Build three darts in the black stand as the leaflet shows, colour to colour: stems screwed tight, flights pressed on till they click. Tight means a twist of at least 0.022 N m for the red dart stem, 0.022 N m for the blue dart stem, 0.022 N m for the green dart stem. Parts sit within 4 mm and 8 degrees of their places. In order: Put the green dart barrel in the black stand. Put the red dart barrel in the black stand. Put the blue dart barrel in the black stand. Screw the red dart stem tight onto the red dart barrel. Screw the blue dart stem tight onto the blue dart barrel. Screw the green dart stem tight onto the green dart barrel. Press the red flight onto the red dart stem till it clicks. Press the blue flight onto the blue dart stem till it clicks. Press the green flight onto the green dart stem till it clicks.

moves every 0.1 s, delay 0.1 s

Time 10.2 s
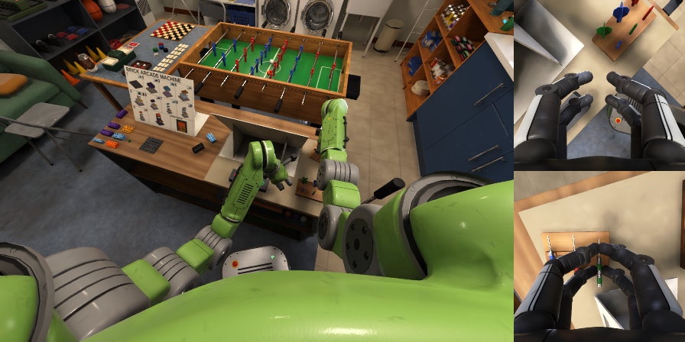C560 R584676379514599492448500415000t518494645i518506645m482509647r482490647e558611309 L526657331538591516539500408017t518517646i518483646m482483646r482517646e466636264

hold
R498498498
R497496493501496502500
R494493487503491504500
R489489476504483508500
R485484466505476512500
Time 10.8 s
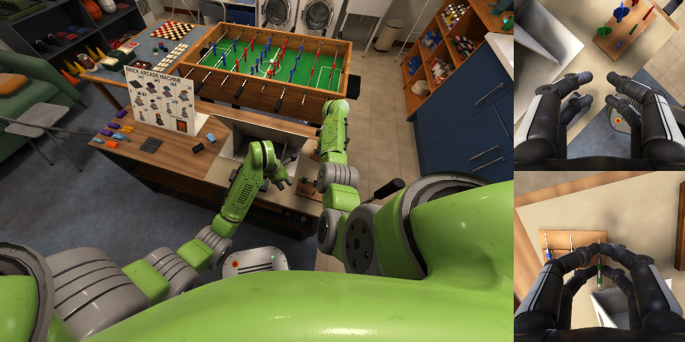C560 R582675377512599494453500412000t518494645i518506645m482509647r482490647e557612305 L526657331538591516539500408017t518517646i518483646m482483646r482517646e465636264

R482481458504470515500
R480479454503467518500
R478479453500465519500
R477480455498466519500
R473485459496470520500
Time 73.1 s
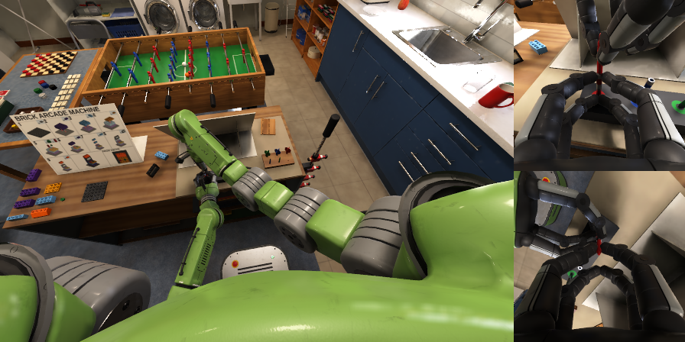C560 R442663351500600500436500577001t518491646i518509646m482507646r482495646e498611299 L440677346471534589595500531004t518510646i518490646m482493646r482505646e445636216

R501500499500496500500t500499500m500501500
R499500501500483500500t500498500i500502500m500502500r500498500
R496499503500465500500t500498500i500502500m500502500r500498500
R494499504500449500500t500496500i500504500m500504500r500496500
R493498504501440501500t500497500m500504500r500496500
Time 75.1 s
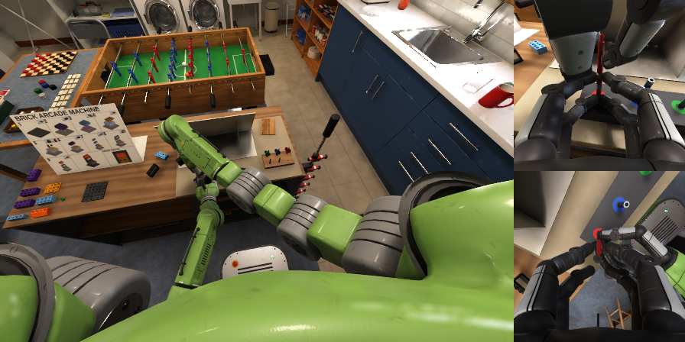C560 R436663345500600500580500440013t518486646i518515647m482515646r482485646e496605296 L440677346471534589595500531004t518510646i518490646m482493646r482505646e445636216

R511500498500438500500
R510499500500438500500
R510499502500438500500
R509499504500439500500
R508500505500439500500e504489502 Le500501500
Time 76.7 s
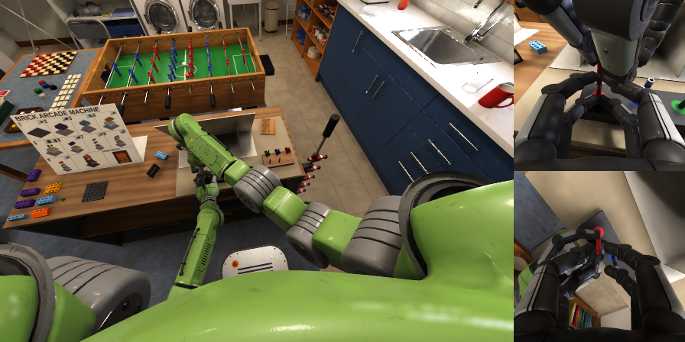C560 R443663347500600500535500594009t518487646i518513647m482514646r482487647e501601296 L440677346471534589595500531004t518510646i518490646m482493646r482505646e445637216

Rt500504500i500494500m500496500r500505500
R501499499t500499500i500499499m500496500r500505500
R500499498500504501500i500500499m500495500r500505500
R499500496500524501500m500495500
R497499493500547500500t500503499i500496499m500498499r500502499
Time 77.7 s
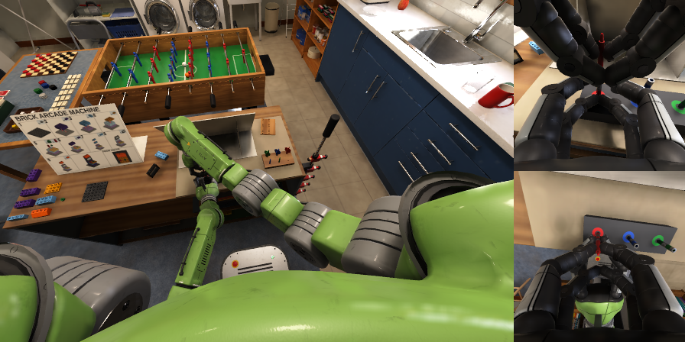C560 R440663344500600500598500522001t518490646i518508646m482507646r482495646e499604295 L440677346471534589595500531004t518510646i518490646m482493646r482505646e445637216

R492499502500563500500
R493499504500563501500
R494499505500563501500
R496499507500563500500
R498499508500563500500
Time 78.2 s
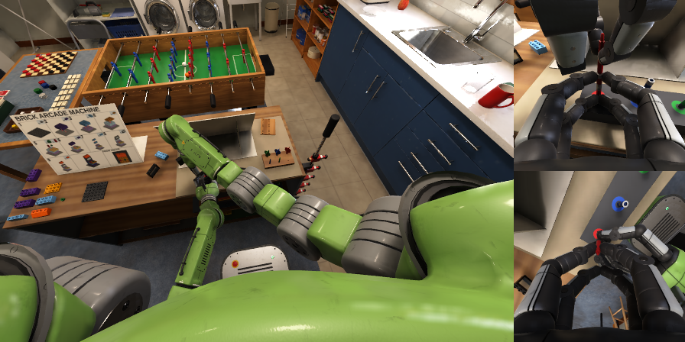C560 R435663346500600500562500422001t518490646i518508646m482507646r482495646e495605297 L440677346471534589595500531004t518510646i518490646m482493646r482505646e445637216

R500499509500564500500
R502499509500563500500
R504499508500563500500
R506499508500563500500
R508500506500563500500
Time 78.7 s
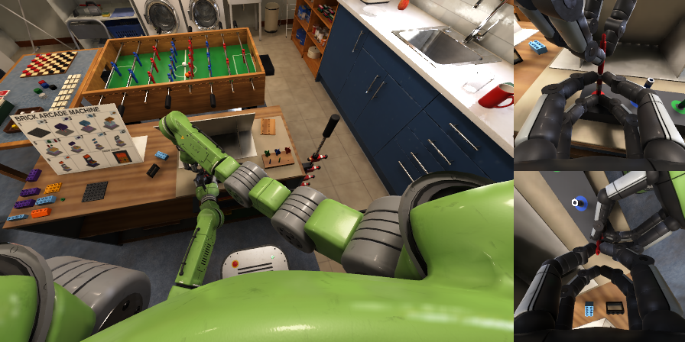C560 R435663350500600500457500410001t518490646i518508646m482507646r482495646e494604300 L440677346471534589595500531004t518510646i518490646m482493646r482505646e445637216

R509499505500563500500
R510499502500563500500
R511499501500563500500
R511499499500563500500
R510500497500563500500
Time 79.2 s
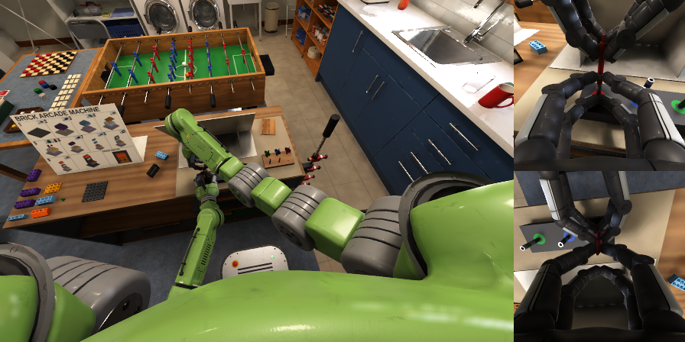C560 R439663353500600500400500500001t518490646i518508647m482507646r482495646e496607301 L440677346471534589595500531004t518510646i518490646m482493646r482505646e445637216

R509500494500563500500
R508500493500559500500t500506498i500491496m500493497r500508497
R505499495500539500500t500502499i500497499m500497499r500503499
Rt500499500i500501500m500501500r500499500
R501499499499496500500t500499500i500501500m500501500r500499500
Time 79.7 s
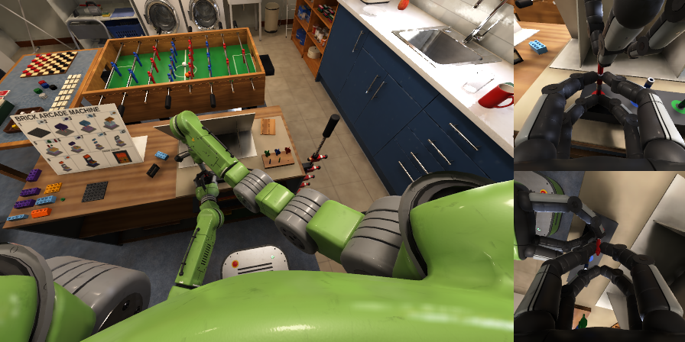C560 R443663351499600501446499584002t518490647i518508647m482507646r482495646e499612299 L440677346471534589595500531004t518510646i518490646m482493646r482505646e445637216

R499500501500483500500t500498500i500502500m500502500r500498500
R497499503500465500500t500498500i500502500m500502500r500498500
R495499504500449500500t500496500i500504500m500504500r500496500
R493498504500440500500t500498500
R492499502501438500500i500504500m500504500r500494500
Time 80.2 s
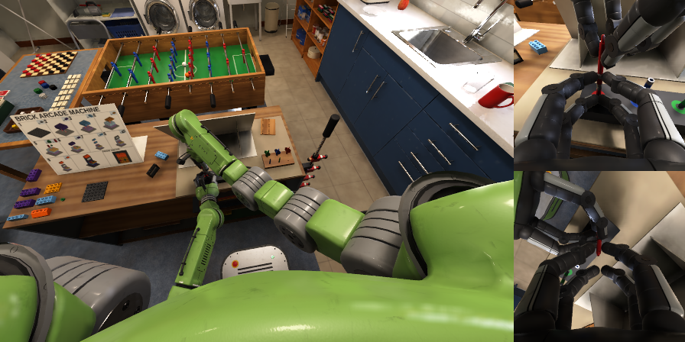C560 R441663352500600500416500554009t518487647i518511647m482510646r482492646e498609300 L440677346471534589595500531004t518510646i518490646m482493646r482505646e445637216

R492499500501438501500r500495500
R492499497500439501500m500502500
R493498496500439500500
R494499494501438500500m500501500r500499500
R495499493501438500500
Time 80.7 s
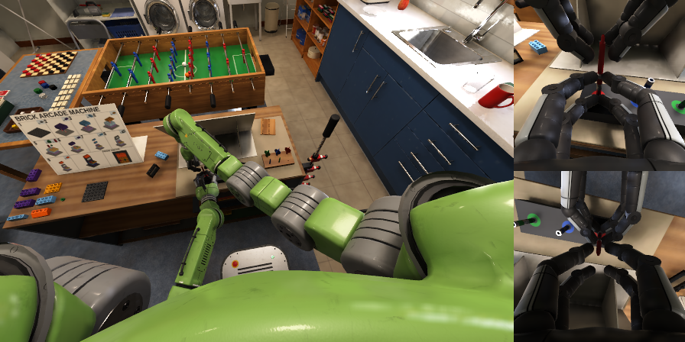C560 R437663352500600500413500450014t518485647i518515647m482514646r482486646e494604301 L440677346471534589595500531004t518510646i518490646m482493646r482505646e445637216

R496499491500438500500r500499500
R498499490500439500500
R500499490500439500500
R502499490500439500500
R504499490500438500500
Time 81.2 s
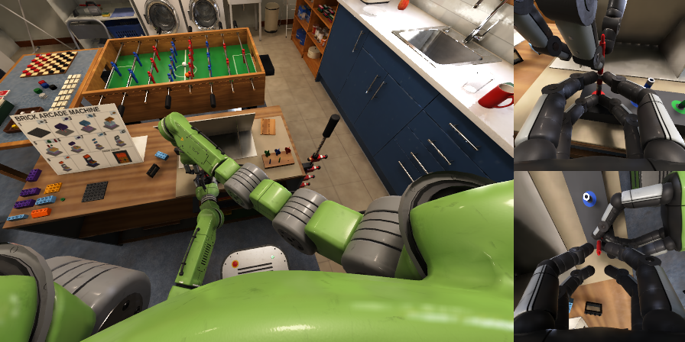C560 R435663348500600500505500400014t518485647i518515647m482515646r482485646e494604299 L440677346471534589595500531004t518510646i518490646m482493646r482505646e445637216

R506500491500438500500
R508499493500438501500
R509499494500439500500
R510499496500439500500
R510499498500438500500
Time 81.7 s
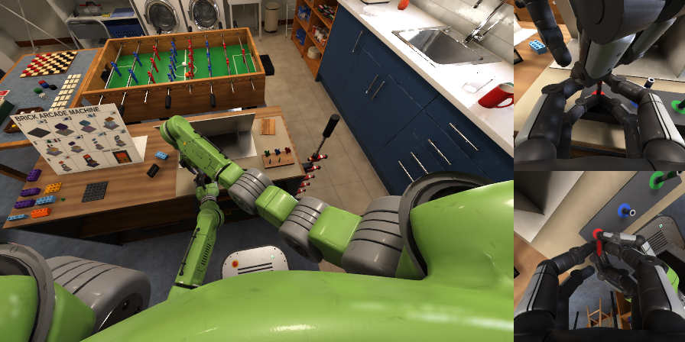C560 R437663345500600500591500459014t518485647i518515647m482515646r482485646e497605296 L440677346471534589595500531004t518510646i518490646m482493646r482505646e445637216

R511499500500438500500
R510499502501439500500
R509499504500439500500
R508500505500439500500
R506499506500443500500
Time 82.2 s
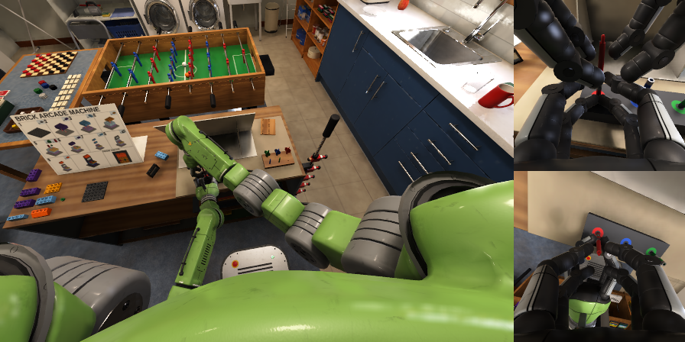C560 R442663345500600500579500562014t518485647i518515647m482515646r482485646e500604295 L440677346471534589595500531004t518510646i518490646m482493646r482505646e445637216

R504499504500463500500
R502499501500484500500
hold
hold
hold
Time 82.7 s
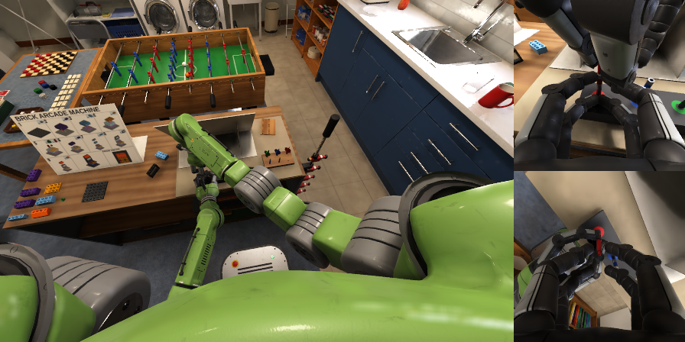C560 R443663347500600500534500594014t518485647i518515647m482515646r482485646e501602295 L440677346471534589595500531004t518510646i518490646m482493646r482505646e445637216

R501499500
R502498500t501503500i500496500m500498500r500502500
Rt501505500i500494500m500496500r500504500
Rt500505500r500504500
Rt500505500i500494499m500496500r500505500
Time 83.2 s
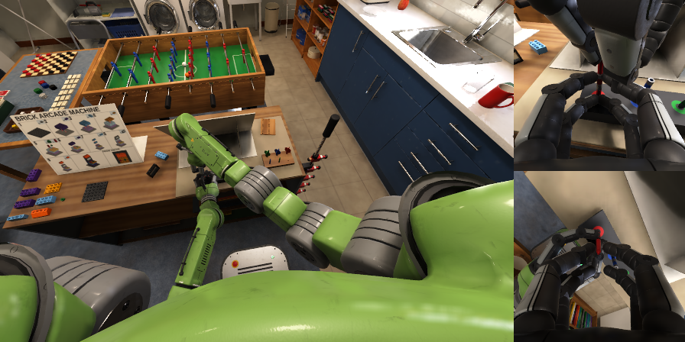C560 R443663347500600500534500594007t519489647i518511647m482513646r482487646e501602296 L440677346471534589595500531004t518510646i518490646m482493646r482505646e445637216

Rt500501500i500494499m500496500r500505500
Ri500499499m500496500r500505500
R500500499500504500500m500495500r500505500
R499500496500525500500m500495500r500504500
R497499493500548500500t500504498i500493498m500497498r500504498
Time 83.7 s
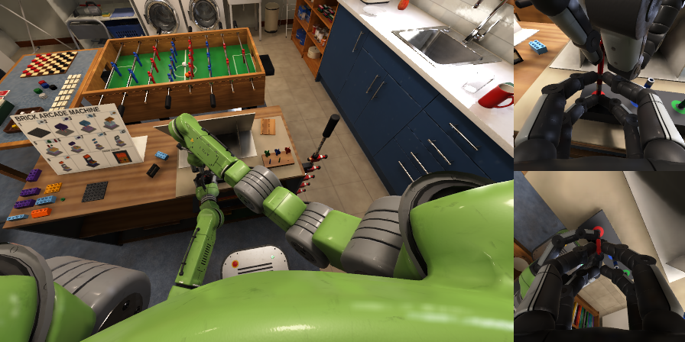C560 R443663347500600500539500592004t519490647i518510647m482507647r482493647e501602296 L440677346471534589595500531004t518510646i518490646m482493646r482505646e445637216

R495499492500560500500t500508497i500488496m500492496r500508496
R493499494501562500500t500509496i500486494m500490494r500511494
R492499496500563500500t500509496i500487495r500510495
R491499498500563501500t500509496
R491499500500564501500
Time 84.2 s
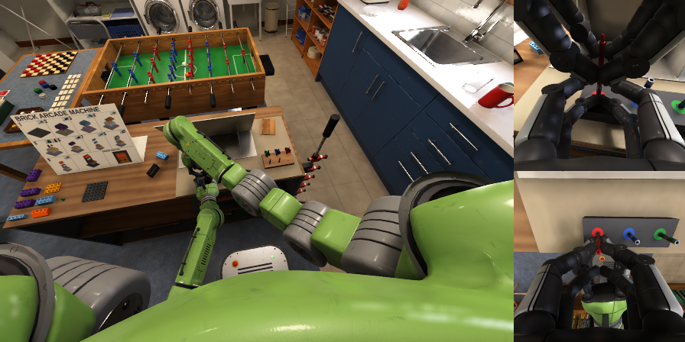C560 R439663344500600500599500511001t519491647i518508647m482506646r482495646e499605295 L440677346471534589595500531004t518510646i518490646m482493646r482505646e445637216

R492499502500564500500
R493499504500563500500
R494499505500563500500
R496499507500563500500
R498499508500563500500
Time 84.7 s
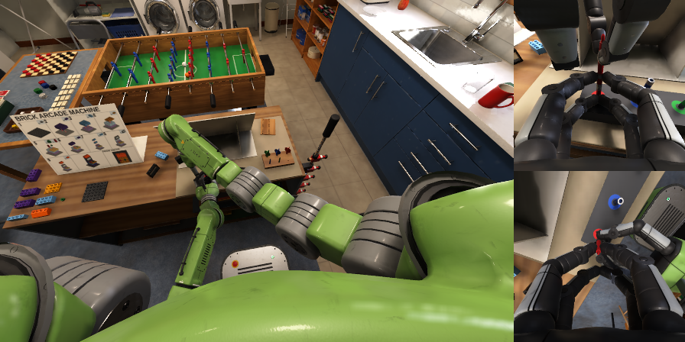C560 R435663346500600500553500415001t518491647i518508647m482506646r482495646e495605297 L440677346471534589595500531004t518510646i518490646m482493646r482505646e445637216

R500499509501563500500
R502499509501563500500
R504499508500563501500
R506499508500563501500
R508500506500563500500
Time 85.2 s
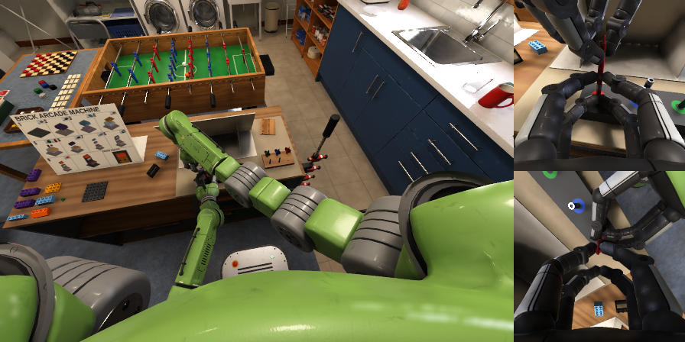C560 R435663351499600500446500416001t518491647i518508647m482506646r482495646e494604300 L440677346471534589595500531004t518510646i518490646m482493646r482505646e445637216

R509499505500563500500
R510499503500563500500
R511500501500563500500
R511500498500563500500
R510500496500563500500
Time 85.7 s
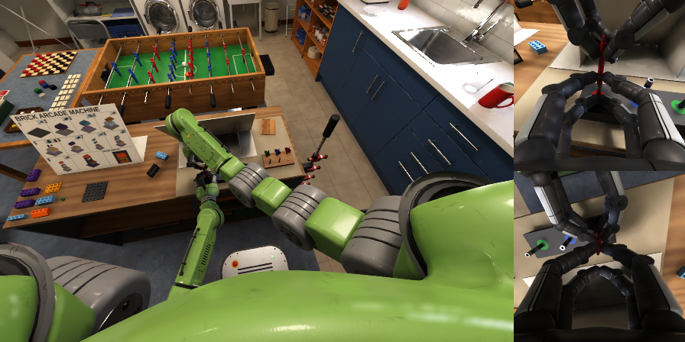C560 R440663353500600500401500512001t518491647i518508647m482506646r482495646e496607301 L440677346471534589595500531004t518510646i518490646m482493646r482505646e445637216

R509500494500563500500
R508499493500559500500t500507498i500490496m500493497r500507497
R506500495500539500500t500502499i500497499m500498499r500502499
Rt500499500i500501500m500501500r500499500
R501500500500496500500i500501500m500501500r500499500
